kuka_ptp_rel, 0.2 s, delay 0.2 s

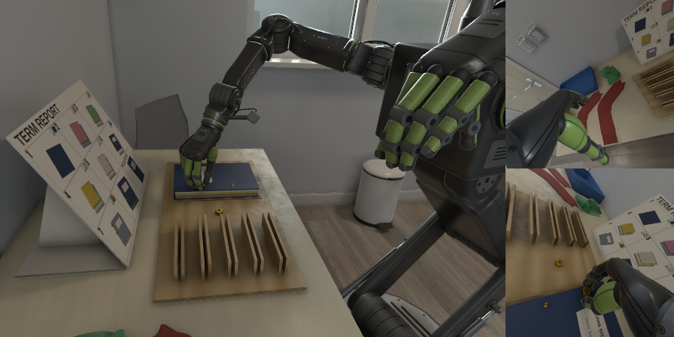R joints 109 48 -134 95 -87 23 -169, 546 -223 51, 1 0 -100, 82 58 1, 16, tips 15 32 125, 24 63 125, 6 62 126, -10 40 66, -21 39 60. L joints 88 60 -43 112 77 -108 42, 443 298 342, 0 0 -100, -100 0 0, 96, tips 15 12 123, 21 -106 124, 4 -106 125, -13 -107 122, -28 -104 102. Torso joints 330. Base. Camera 760 540 466, -38 -82 -43, -92 39 6

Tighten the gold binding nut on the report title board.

R: PTP_REL {A1 -0.21, A2 0.15, A3 0.83, A4 2.27, A5 -13.81, A6 2.37, A7 18.46}
R: GRIP(11.1)
R: SET_thumb({thumb_x 0.0, thumb_y 1.3, thumb_z -0.7})
R: SET_index({index_x 0.0, index_y -1.7, index_z 0.0})
R: SET_middle({middle_x 0.0, middle_y -2.5, middle_z 0.0})
L: PTP_REL {A1 0.11, A2 -0.07, A3 0.00, A4 -0.09, A5 0.02, A6 -0.09, A7 -0.02}
